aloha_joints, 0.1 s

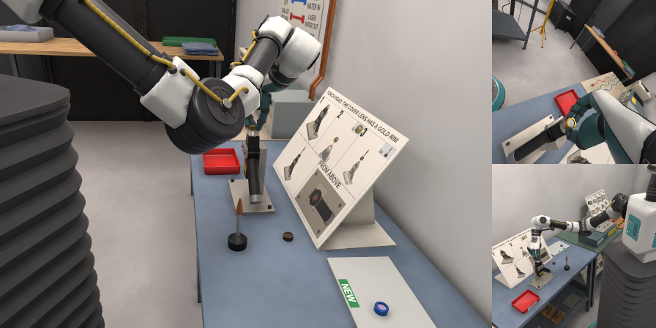R joints 22 40 92 73 -91 -53, 477 -355 209, 3 3 -100, 47 88 3, 15, tips 15 31 124, 24 62 125, 6 61 125, -10 43 56, -22 42 51. Torso joints 424. Base. Camera -329 -638 507, 84 31 -43, 37 -93 6
[0.389, 0.694, 1.607, 1.276, -1.592, -0.929, 0.16, 0.015, 0.031, 0.124, 0.024, 0.062, 0.125, 0.006, 0.061, 0.125, -0.010, 0.043, 0.056, -0.022, 0.042, 0.051, 0.424, 0.000, 0.000, 0.000]

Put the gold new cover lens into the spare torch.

[0.389, 0.689, 1.598, 1.267, -1.598, -0.932, 0.02, 0.015, 0.032, 0.123, 0.024, 0.061, 0.125, 0.006, 0.061, 0.124, -0.010, 0.043, 0.056, -0.021, 0.042, 0.051, 0.424, 0.000, 0.000, 0.000]
